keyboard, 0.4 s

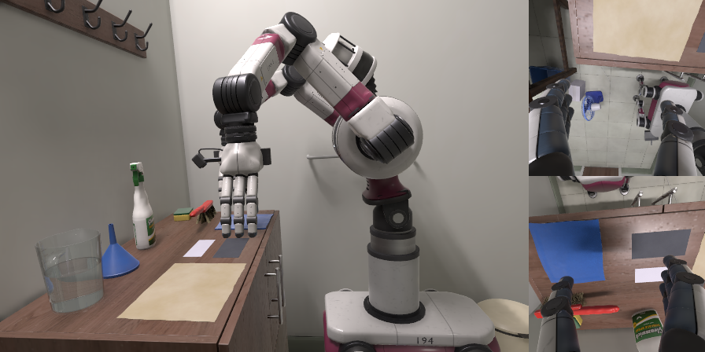R -113 191 1069, 0 100 0, -14 0 -99, 126, tips 0 -75 145, 23 74 147, 0 74 147, -23 74 147. L -45 167 622, 0 100 0, 14 0 99, 126, tips 0 76 145, 23 -74 147, 0 -74 147, -23 -74 147. Camera 344, -1 14 99, 100 7 0

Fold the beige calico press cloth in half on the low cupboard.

L> a12 f9 w8
